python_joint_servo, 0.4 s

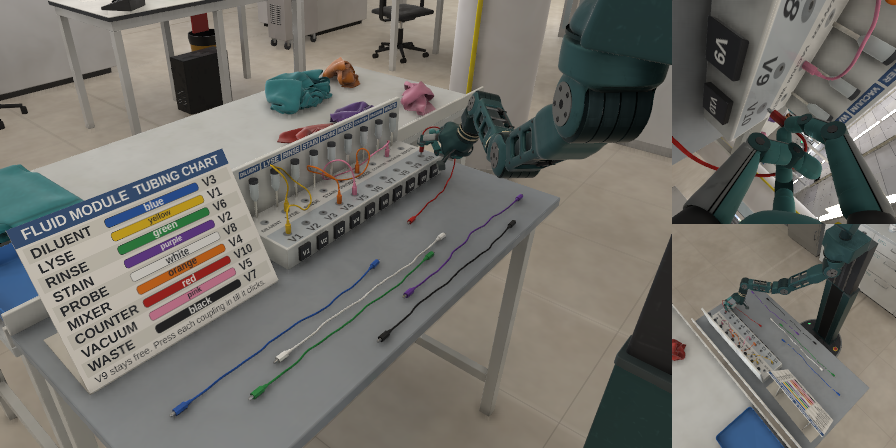R joints 45 47 51 14 -78 -38, 636 -406 981, 89 -13 -43, 43 -3 90, 15, tips 0 30 107, 8 5 149, -7 4 149. Torso joints 716. Base. Camera -168 782 1625, 59 -60 -54, -72 -69 0
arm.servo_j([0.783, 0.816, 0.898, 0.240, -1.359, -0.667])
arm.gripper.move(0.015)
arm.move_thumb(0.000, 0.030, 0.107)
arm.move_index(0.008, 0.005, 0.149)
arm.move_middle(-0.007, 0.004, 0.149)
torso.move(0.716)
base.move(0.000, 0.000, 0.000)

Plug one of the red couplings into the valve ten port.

arm.servo_j([0.777, 0.878, 0.737, 0.235, -1.270, -0.683])
arm.gripper.move(0.000)
arm.move_thumb(0.000, 0.029, 0.107)
arm.move_index(0.001, 0.002, 0.146)
arm.move_middle(0.004, -0.001, 0.143)
